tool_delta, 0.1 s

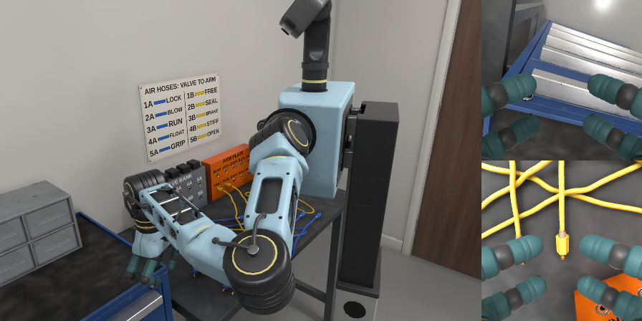R 116 650 1475, 4 100 -7, -90 1 -43, 24, tips 19 -20 109, 19 20 109, -19 20 109, -19 -20 108. L -194 519 606, 0 100 0, -38 0 -93, 34, tips 19 25 110, 19 -25 109, -19 -25 109, -19 25 110. Base. Camera 1549, -1 37 93, 100 2 0

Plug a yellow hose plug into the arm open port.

R496501542500508498501t500500500i500501501m500500500r500499501 L500500500500500500501t500500500i500500500m500499500r500501500 B500500500
